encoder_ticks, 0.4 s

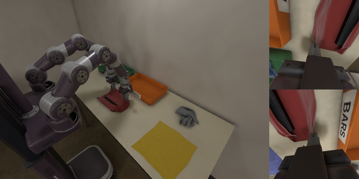R joints -12 53 13 82 0 31 -78, 512 -95 63, 1 0 -100, 100 0 1, 2. L joints -12 60 -1 89 0 32 -77, 520 92 68, 1 0 -100, -100 -1 -1, 2. Torso joints 807. Base. Camera 46 -713 760, 53 58 -62, 73 -69 -3
1913,2646,2200,2985,2044,2400,1164,2,1911,2729,2036,3057,2046,2411,1167,2,807,0,0,2048

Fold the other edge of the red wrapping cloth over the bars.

1897,2515,2249,3131,2028,2308,1190,0,1892,2587,2080,3232,2017,2303,1210,0,807,0,0,2048
